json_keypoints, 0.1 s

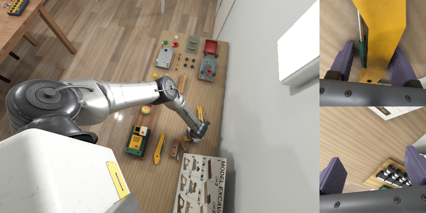R 59 -240 210, -2 -1 -100, 2 -100 1, 94. L 442 84 17, 0 0 -100, -5 -100 0, 58. Base. Head 61 69. Camera 187 49 937, 18 31 -93, 87 -49 0
{"right": {"points": [61.2, -238.3, 330.3, 58.4, -182.6, 209.7, 60.2, -296.5, 210.9]}, "left": {"points": [442.6, 84.4, 136.9, 439.9, 45.2, 17.0, 444.2, 122.7, 16.7]}, "base": [0.0, 0.0, 0.000], "head": [1.058, 1.202]}

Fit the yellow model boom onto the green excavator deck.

{"right": {"points": [61.3, -238.5, 330.2, 58.7, -182.5, 209.7, 60.6, -296.5, 210.7]}, "left": {"points": [442.2, 84.9, 134.5, 439.6, 45.7, 14.6, 443.9, 123.3, 14.3]}, "base": [-0.1, -0.1, 0.000], "head": [1.055, 1.201]}
